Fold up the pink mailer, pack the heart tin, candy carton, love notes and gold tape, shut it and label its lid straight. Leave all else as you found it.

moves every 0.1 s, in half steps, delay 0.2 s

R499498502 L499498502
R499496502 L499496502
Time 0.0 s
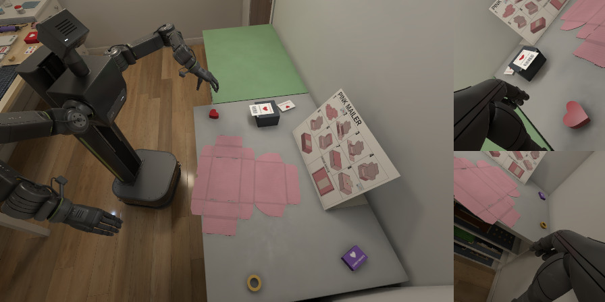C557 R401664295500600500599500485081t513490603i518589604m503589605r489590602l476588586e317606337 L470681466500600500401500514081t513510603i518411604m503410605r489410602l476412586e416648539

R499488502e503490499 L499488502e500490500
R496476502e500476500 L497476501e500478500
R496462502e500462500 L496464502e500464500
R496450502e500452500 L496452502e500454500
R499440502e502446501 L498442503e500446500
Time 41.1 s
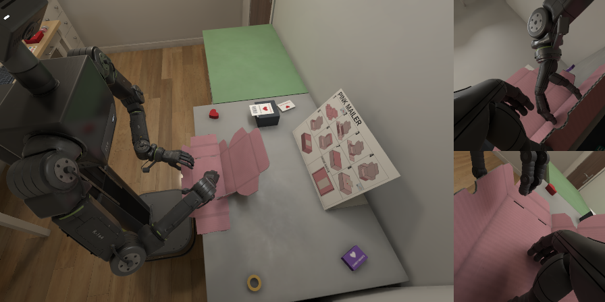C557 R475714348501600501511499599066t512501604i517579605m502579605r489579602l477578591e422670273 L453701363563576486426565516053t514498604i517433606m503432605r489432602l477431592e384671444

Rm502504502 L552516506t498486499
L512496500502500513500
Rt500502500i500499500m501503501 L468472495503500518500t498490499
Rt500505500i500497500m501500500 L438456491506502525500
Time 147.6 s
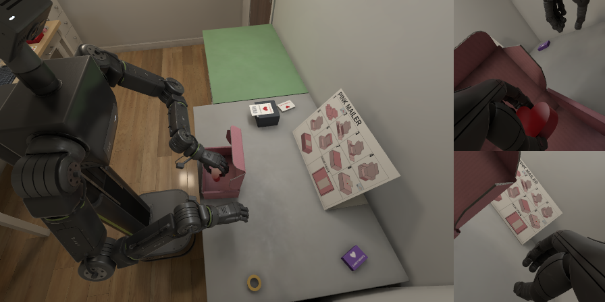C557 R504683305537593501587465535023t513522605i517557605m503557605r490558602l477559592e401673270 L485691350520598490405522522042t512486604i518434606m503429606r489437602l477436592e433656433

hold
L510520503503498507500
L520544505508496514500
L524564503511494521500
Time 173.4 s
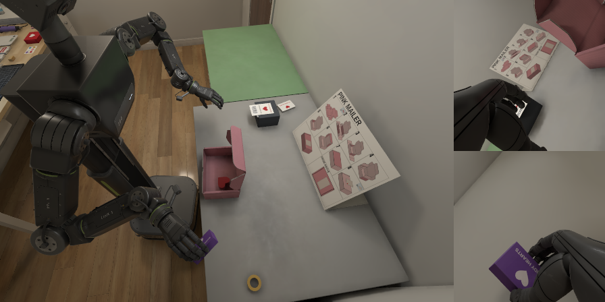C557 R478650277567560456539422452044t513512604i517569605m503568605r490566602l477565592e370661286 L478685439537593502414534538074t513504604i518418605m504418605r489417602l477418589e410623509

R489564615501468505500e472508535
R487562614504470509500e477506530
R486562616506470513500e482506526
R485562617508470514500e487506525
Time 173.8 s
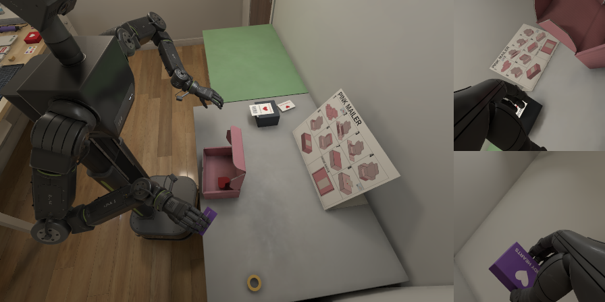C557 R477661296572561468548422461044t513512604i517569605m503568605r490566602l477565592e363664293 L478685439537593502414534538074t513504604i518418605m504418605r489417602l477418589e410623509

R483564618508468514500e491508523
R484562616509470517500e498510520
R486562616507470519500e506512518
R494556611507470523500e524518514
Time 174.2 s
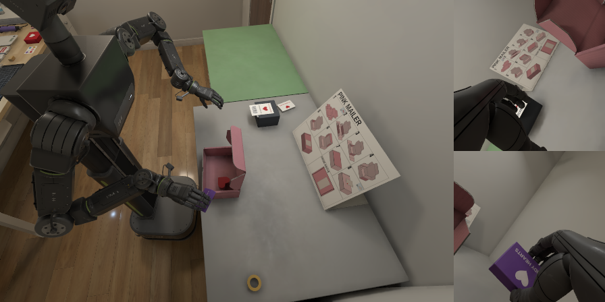C557 R475672317572567482560427467044t513512604i517569605m503568605r490566602l477565592e361665298 L478685439537593502414534538074t513504604i518418605m504418605r489417602l477418589e410623509

R505548608505470526500e542524511
R515540607505472531500e563532512
R522532607503474534500e579536520
R525530609501474538500e590538529
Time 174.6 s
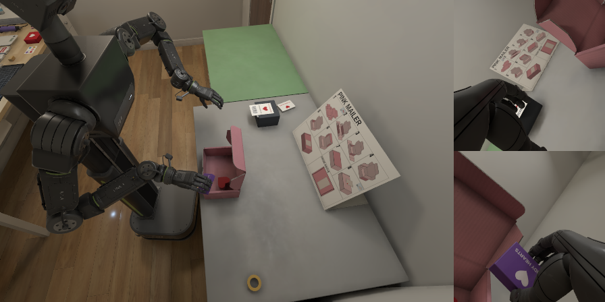C557 R474682336564577496574437476044t513512604i517569605m503568605r490566602l477565592e364668302 L478685439537593502414534538074t513504604i518418605m504418605r489417602l477418589e410623509

R526530607500474539500e597536537
R525528609501472540500
R526524607501472540500
R525522606500472539500
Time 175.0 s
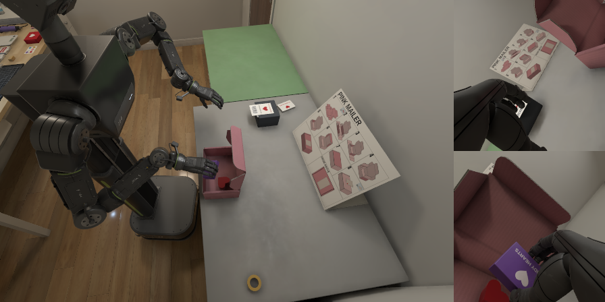C557 R478688354546588503588454486044t513512604i517569605m503568605r490566602l477565592e377675307 L478685439537593502414534538074t513504604i518418605m504418605r489417602l477418589e410623509

R524520599501474538500t500530492i501484498r499497500
R516512570500482528500
R508504537
hold
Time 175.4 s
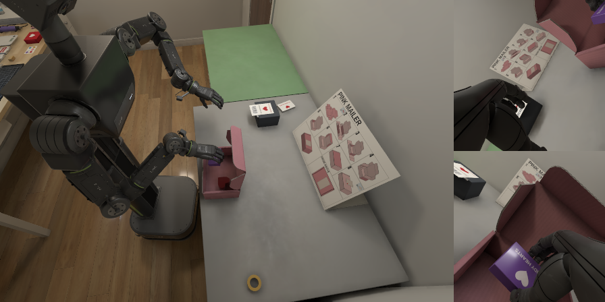C557 R482692372525596509597475500044t512512604i518569605m503568605r489567602l477565592e393679317 L478685439537593502414534538074t513504604i518418605m504418605r489417602l477418589e410623509

hold
hold
hold
hold
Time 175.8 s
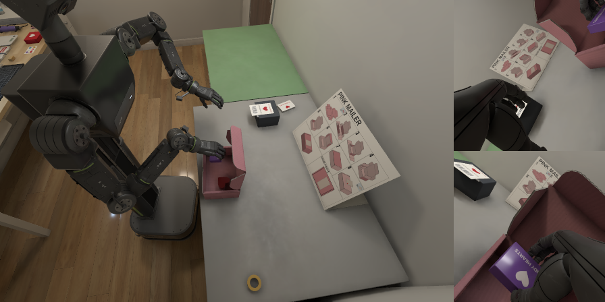C557 R482693375520597509598479503044t512512604i518569605m503568605r489567602l477565592e398679320 L478685439537593501414534538074t513504604i518418605m504418605r489417602l477418589e410623509

R512518491498498508500
R526536483493498515500
R532556482490498520500
R527568486491500523500
R517574491491500523500
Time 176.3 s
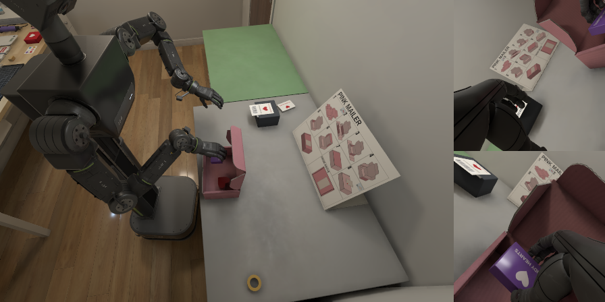C557 R484695374517598508598483504044t512512604i518569605m503568605r489567602l477565592e400679320 L478685439537593501414534538074t513504604i518418605m504418605r489417602l477418589e410623509

R509574496492500521500e525498508
R504560498493500515500
R499544497t501523495i500488498m500492498r501497500
R498526496t500508499i500496500m500497500r500499500
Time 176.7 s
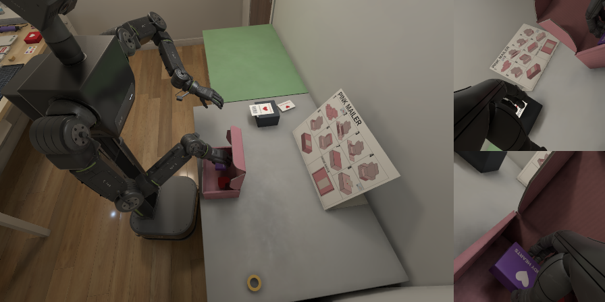C557 R488708372504600502600496505044t512512604i518569605m503568605r489567602l477565592e405679322 L478685439537593501414534538074t513504604i518418605m504418605r489417602l477418589e410623509

Rt500499500i500501500m500501500r500501500l500501500
Rt500499500i500501500m500501500l500502500
R498504499t500499500i500502500m500502500r500502500l500503500
Rt500499500i500502500m500502500r500503500l500503500
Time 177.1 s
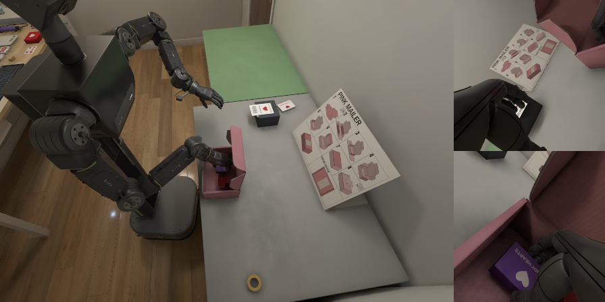C557 R488713372500600501600500505046t512510604i518570605m503569605r489568602l477565592e406678322 L478685439537593501414534538074t513504604i518418605m504418605r489417602l477418589e409623509

Rt500494500i500505500m500506500r500506500l500507500
Rt501488499i500510500m500510500r500510500l500512498
Rt501490500i500508500m500508500l500510498
Rt501495500i499503500m500503500
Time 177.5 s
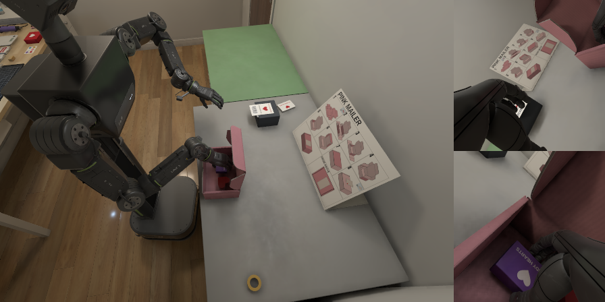C557 R488714372500600501600500504052t512508604i518573605m503572605r489571602l477570592e406678322 L478685439537593501414534538074t513504604i518418605m504418605r489417602l477418589e409623509

Ri499498500
Rt500501500l500501500
Ri500499500
Rr501500500
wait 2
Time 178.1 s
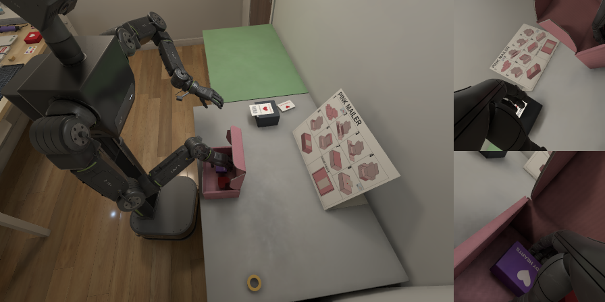C557 R488714372500600501600500504067t513499604i517579606m503579605r489579602l477580590e406678322 L478685439537593501414534538074t513504604i518418605m504418605r489417602l477418589e409623509

R497476498501500494500
R495452497506500487500
R488430493509500477500
R482418491513500471500
R479412492516500465500
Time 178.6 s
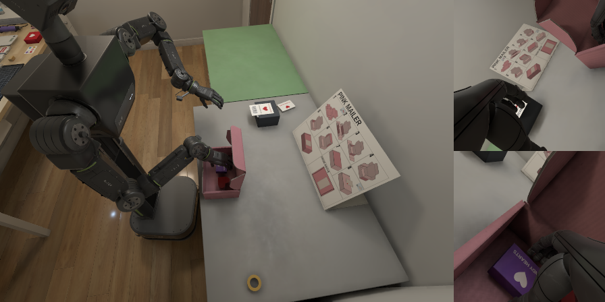C557 R488710372503600502600497505067t513499604i518579606m503579605r490579602l477580590e405679322 L478685439537593501414534538074t513504604i518418605m504418605r489417602l477418589e409623509

R477416495516500465500
R483440497511500474500
hold
R497488498
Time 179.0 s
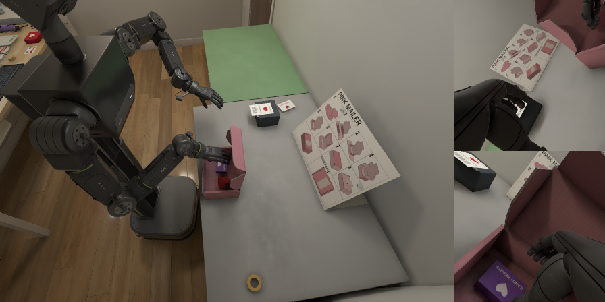C557 R485696371521597510598479503067t513499604i518579606m503579605r490579602l477580590e398679317 L478685439537593501414534538074t513504604i518418605m504418605r489417602l477418589e409623509

hold
hold
hold
R497498498 L518496532508496502500t500501500i500499500m500499500
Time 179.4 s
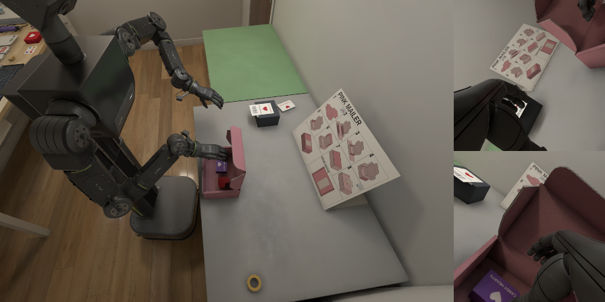C557 R485693371527596512596473503067t513499604i518579606m503579605r490579602l477580590e396679317 L478685439537593501414534538074t513504604i518418605m504418605r489417602l477418589e410623509

L537492567517492506500r500499500l500498499
L552488592524488507500
L556482601526486507500t500501500i500499500m500499500r500498500
L557480602526486507500
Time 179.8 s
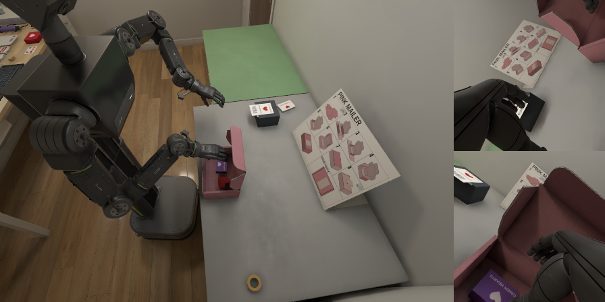C557 R485692371527596512596473503067t513499604i518579606m503579605r490579602l477580590e396679317 L481684444536593506413531538075t513505604i518417605m504417605r489417602l477418589e410621510

L560480602528486508500t500501500i500499500m500498500l499498499
L562482603528488508500
L561482604528488508500t500501500i500499500r500499500
L560484606526486507500
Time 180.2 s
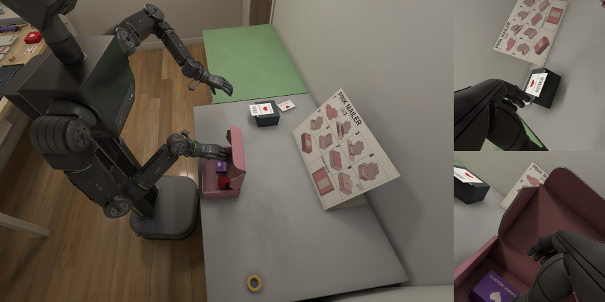C557 R485692371527596512596473503067t513499604i518579606m503579605r490579602l477580590e396679316 L491682462530593522409521535077t512506604i518416605m504416605r489415602l477417588e410615511

L559486603526486507500t500501500i500499500m500499500r500499500l500498499
L561490604526486507500
L561490600525488508500
L543494572520492505500
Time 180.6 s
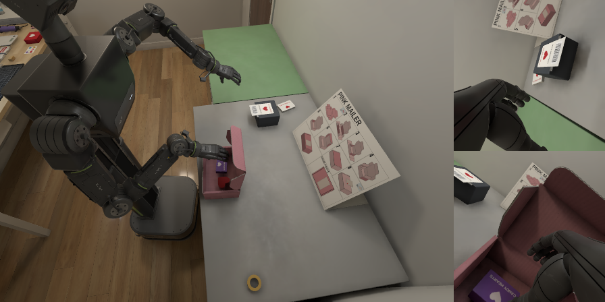C557 R485692371527596512596473503067t513499604i518579606m503579605r490579602l477580590e396679316 L501680481524589539406512531080t512507604i518414605m504415605r489414602l477416588e411615511

L522496537
L505496510504498500500
hold
hold
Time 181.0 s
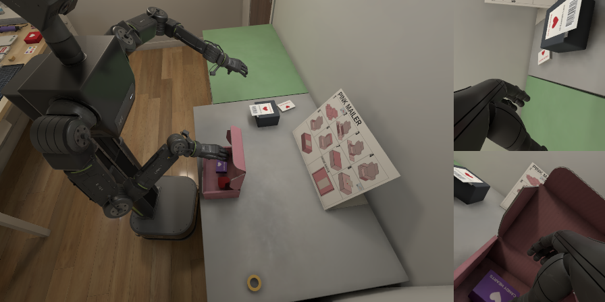C557 R485692371527596512596473503067t513499604i518579606m503579605r490579602l477580590e396679316 L509679494518585550404505527081t512507604i518414605m504414605r489414602l477415587e415617509

hold
B500501497
B499505490
B499510480
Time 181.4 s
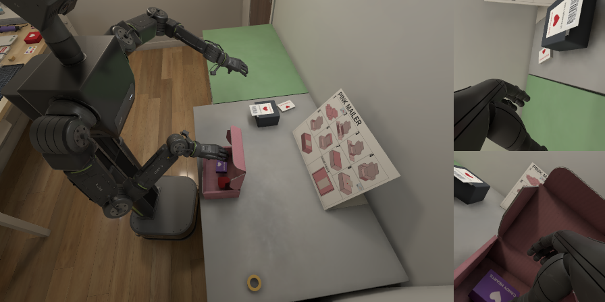C557 R485692371527596512596473503067t513499604i518579606m503579605r490579602l477580590e396679316 L509678495518585550404505526081t512507604i518414605m504414605r489414602l477415587e415617509

B498514470
B498519460
L497500501 B498523451
B497527443
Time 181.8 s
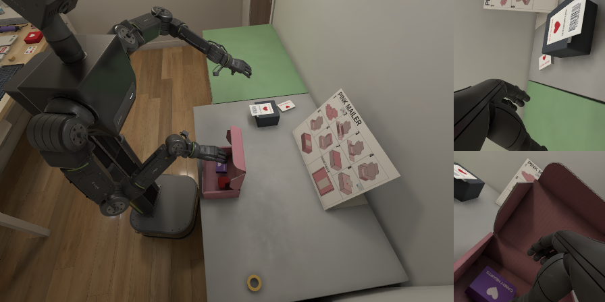C557 R483692369527596511596473497067t513499604i518579606m503579605r490579602l477580590e392679319 L515678490521585549405505532081t512507604i518414605m504414605r489414602l477415587e422617511

B497530437
B497533431
B497535426
B497536423
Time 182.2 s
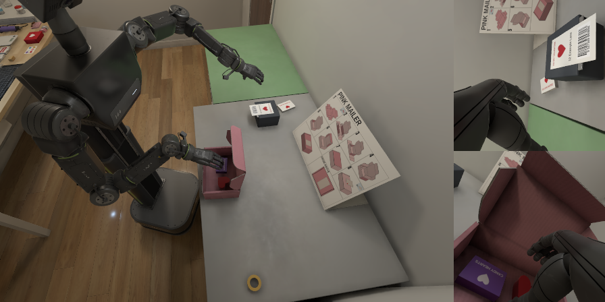C557 R479692363529596506594473481067t513499604i518579606m503579605r490579602l477580590e380679330 L531679477529585545412505548081t512507604i518414605m504414605r489414602l477415587e442618513

B497537422
B497537423
B497536424
B497535426
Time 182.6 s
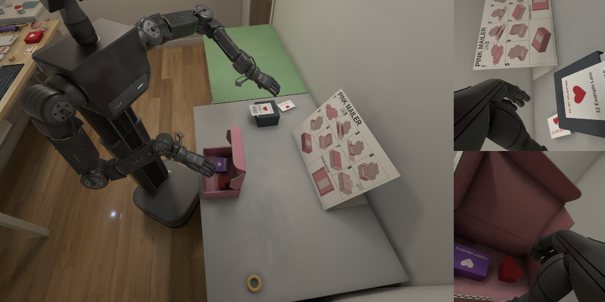C557 R471692356529596499587473460067t513499604i518579606m503579605r490579602l477580590e368679346 L549679455538585537426505567081t512507604i518414605m504414605r489414602l477415587e471618510

B497533431
B497530437
B498526443
B498523451
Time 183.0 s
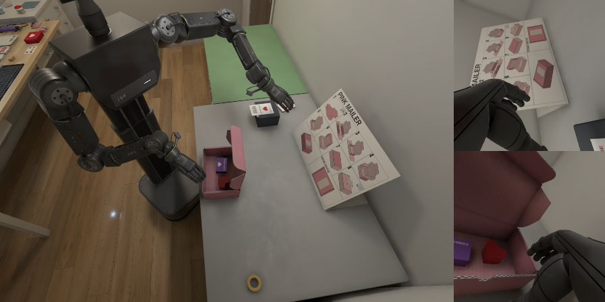C557 R463692351528596492576473441067t513499604i518579606m503579605r490579602l477580590e359679365 L560679430546585527442505582081t512507604i518414605m504414605r489414602l477415587e497618502

B498519460
B498514470
B499509480
B499505490
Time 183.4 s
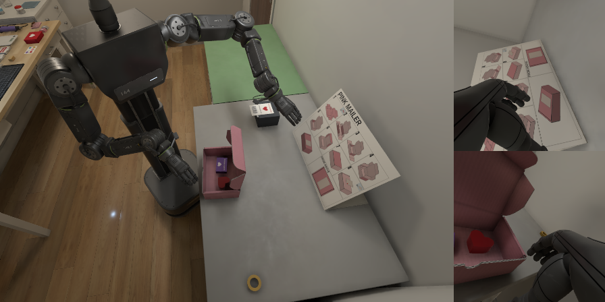C557 R456692348527596488566473430067t513499604i518579606m503579605r490579602l477580590e356679378 L565679412549585520456505590081t512507604i518414605m504414605r489414602l477415587e513618492

hold
hold
hold
hold
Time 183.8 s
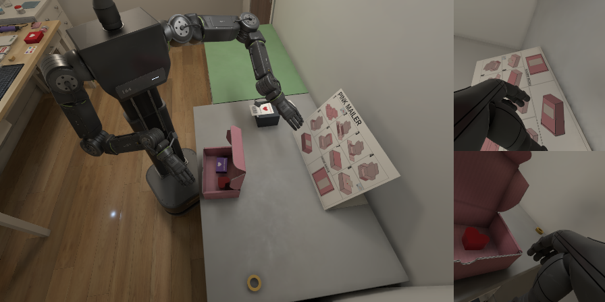C557 R455692348526596487563473428067t513499604i518579606m503579605r490579602l477580590e356679382 L566679407550585518459505591081t512507604i518414605m504414605r489414602l477415587e517618490

hold
hold
Le493520503
Le490532505
